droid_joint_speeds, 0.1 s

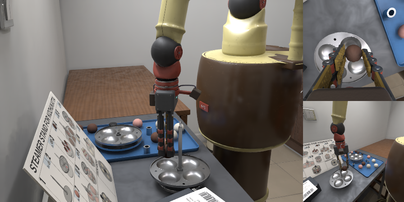R joints -26 24 40 100 -1 17 61, 456 204 93, -1 -1 -100, -57 -82 1, 39. Torso joints 358. Camera 799 912 490, -37 -88 -31, -92 39 -2

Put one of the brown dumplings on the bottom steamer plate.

[-0.01, 0.16, 0.04, -0.11, 0.00, -0.09, 0.01, 0.75, 0.000]
